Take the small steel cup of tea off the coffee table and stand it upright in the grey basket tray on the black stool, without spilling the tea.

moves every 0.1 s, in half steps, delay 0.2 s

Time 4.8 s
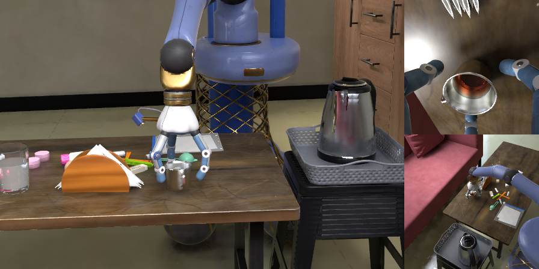C516 R484608543496599489569511572080t500452647i542524647m458524647e500511624

hold
Ri496498499m504498499
Rt500508498i491494498m509494498
Rt500504500i496498500m504498500
Rt500505500i495497500m505497500
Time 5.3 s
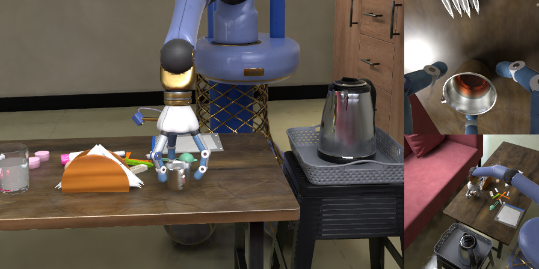C516 R484608543496599489569511572066t500458646i535521646m465520646e500511624

Rt500500501i501501501m499501501
Rt500502501i499499501m501499501
Rt500505500i497498500m503498500
Rm504498500
Rt500506500i496498500m504498500
Rt500501500i496498500m499500500
Ri499500500m499500500
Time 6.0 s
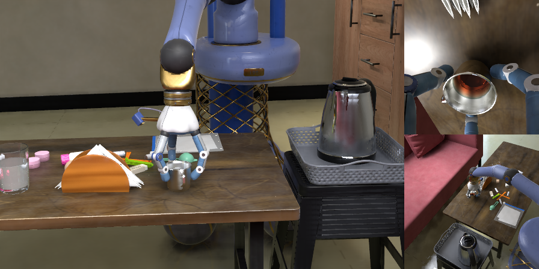C516 R484608543496599489569511572053t500466647i530517646m470518647e500511624

Rt500506498i494496498m508495498
Rt500513496i487492495m516491495
Rt500517494i481489492m521488492
hold
Rm519488492
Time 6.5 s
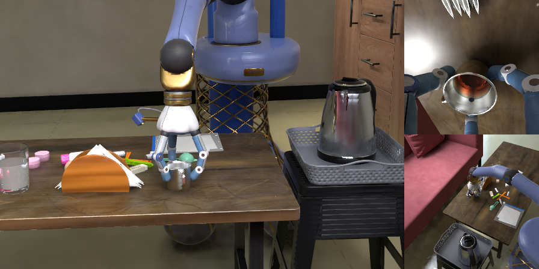C516 R484608543496599489569511572049t500468646i528516646m471517646e500511624

hold
Ri482489493
hold
R500496500
R501492501
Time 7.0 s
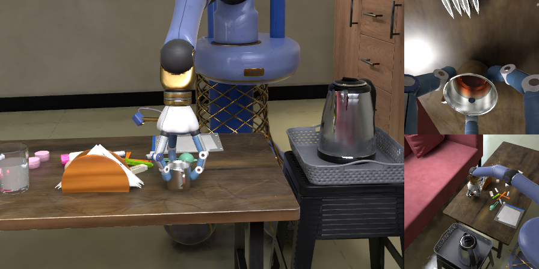C516 R484608543496599489569511572048t500469646i528516646m471517646e500511624

R501488501
R500482500
R500478500
R501474501
R501472501
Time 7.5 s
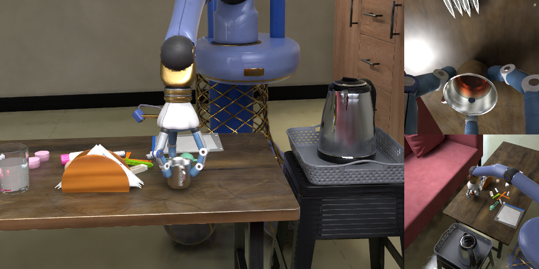C516 R484605543496599489569511572048t500469646i528516646m471517646e499508624

R501472501
R503470503
R504472504
R504472504
R503476506
